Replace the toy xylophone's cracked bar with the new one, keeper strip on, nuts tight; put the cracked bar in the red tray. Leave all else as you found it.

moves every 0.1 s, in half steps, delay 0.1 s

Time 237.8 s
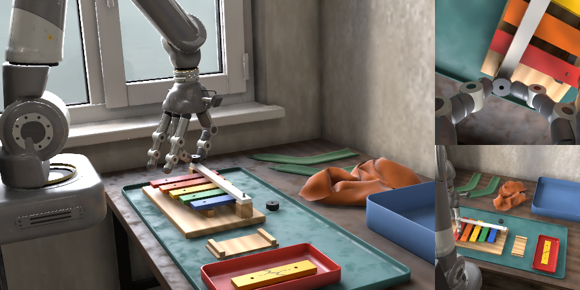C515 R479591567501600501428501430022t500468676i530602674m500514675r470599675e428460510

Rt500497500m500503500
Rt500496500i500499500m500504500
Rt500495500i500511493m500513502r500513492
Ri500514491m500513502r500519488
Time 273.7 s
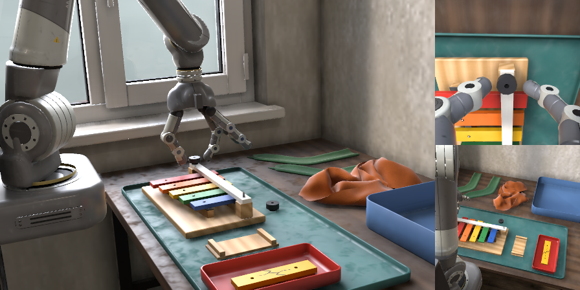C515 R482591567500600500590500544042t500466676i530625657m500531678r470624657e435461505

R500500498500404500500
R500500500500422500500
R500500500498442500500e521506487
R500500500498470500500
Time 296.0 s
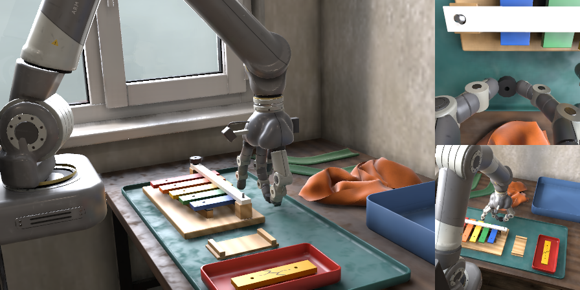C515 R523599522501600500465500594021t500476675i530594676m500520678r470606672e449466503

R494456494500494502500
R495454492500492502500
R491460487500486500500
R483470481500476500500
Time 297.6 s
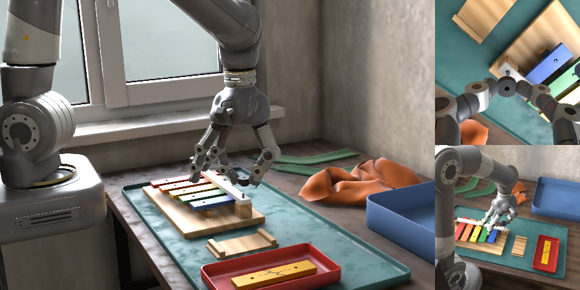C515 R508586506500600500410500543021t500476675i530594676m500520678r470606672e428460500

hold
hold
R496504498
R496510498
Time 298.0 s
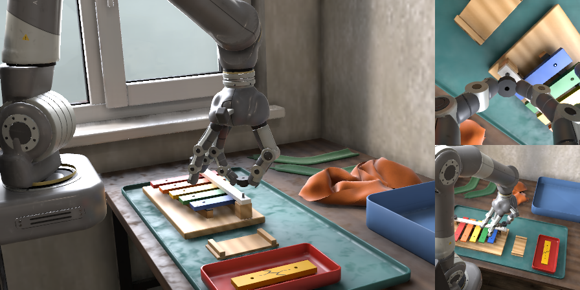C515 R508586506500600500409500542021t500476675i530594676m500520678r470606672e428460500

R496512498
R498510498
R500506498
R500504500
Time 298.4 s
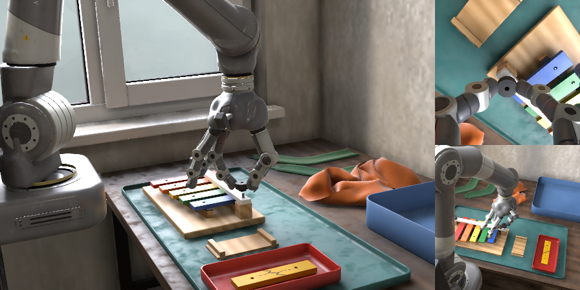C515 R507589505500600500409500542021t500476675i530594676m500520678r470606672e429460500

R500502500
R500500500500498500500
hold
hold
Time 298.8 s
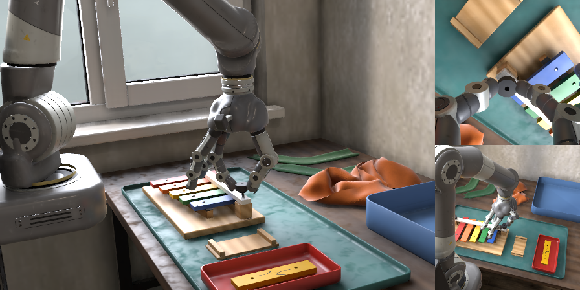C515 R507589505500600500409500542021t500476675i530594676m500520678r470606672e429460500

R502500502
R502502502
hold
R500502500
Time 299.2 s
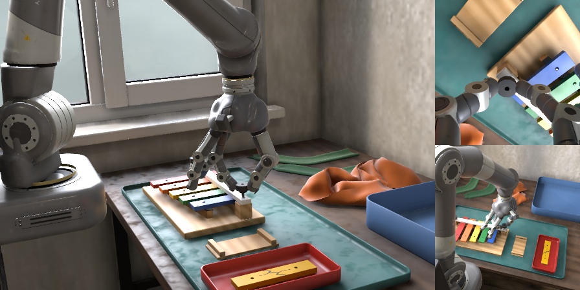C515 R507589505500600500409500542021t500476675i530594676m500520678r470606672e429460500

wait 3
R500502500
R500504500
R500506500
R500506500
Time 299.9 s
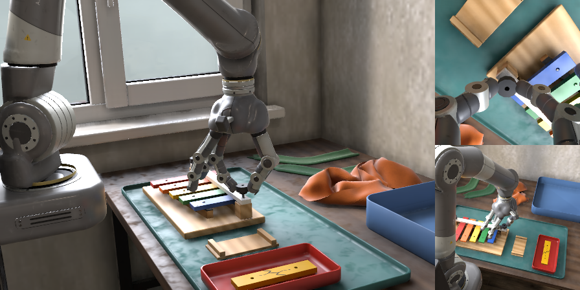C515 R507590505500600500409500542021t500476675i530594676m500520678r470606672e430460500

R500506500
R498504502
R500502502
hold
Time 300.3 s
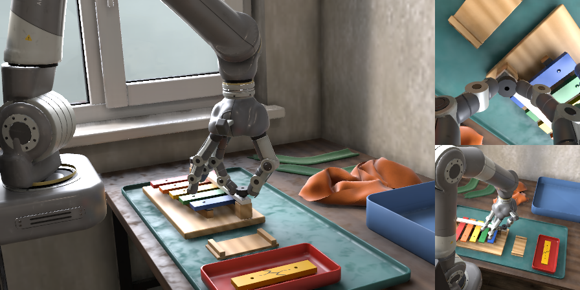C515 R507591505500600500409500542021t500476675i530594676m500520678r470606672e431460500

hold
R500500500500516498500
R500500500500534498500
R500500500500554500500
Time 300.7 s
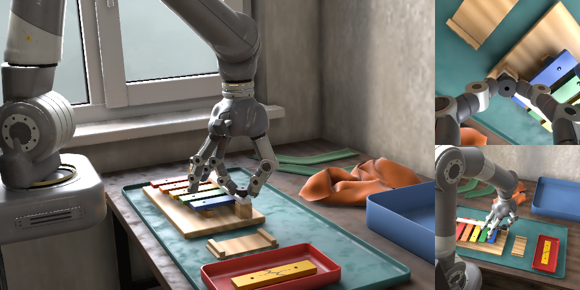C515 R507591505500600500413500549021t500476675i530594676m500520678r470606672e430460500

R500500500500568500500
R500500500500574500500
R500502500500574500500
R500502500500574500500
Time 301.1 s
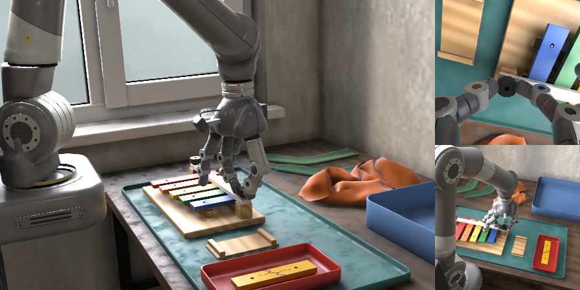C515 R507591505500600500449500586021t500476675i530594676m500520678r470606672e430460500

R500502500500574500500
R500502500500574500500
R500502500500574500500
R500502500500574500500
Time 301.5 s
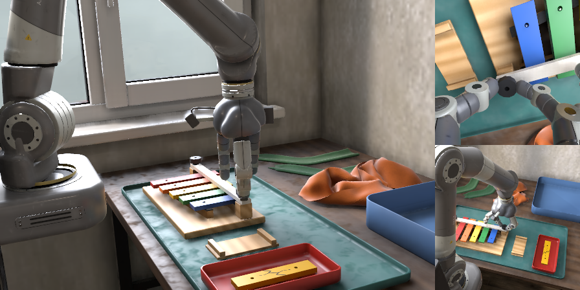C515 R507591505500600500511500599021t500476675i530594676m500520678r470606672e430460501

R500502500500574500500
R500502500500576500500
R500500500500576500500
R500500500500574502500
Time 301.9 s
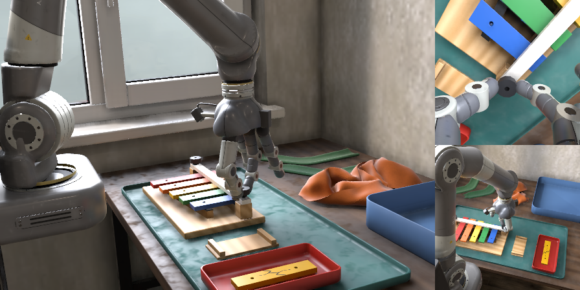C515 R508591505500600500563500577021t500476675i530594676m500520678r470606672e430460501

R500502500500574502500
R500502500500574500500
R500500500500574500500
R500500500500574500500
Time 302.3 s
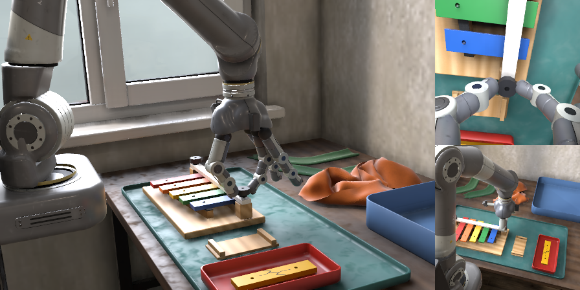C515 R507591505500600500595500531021t500476675i530594676m500520678r470606672e431460501

R500502500500574500500
R500500500500574500500
R500500500500574500500
R500502500500574500500
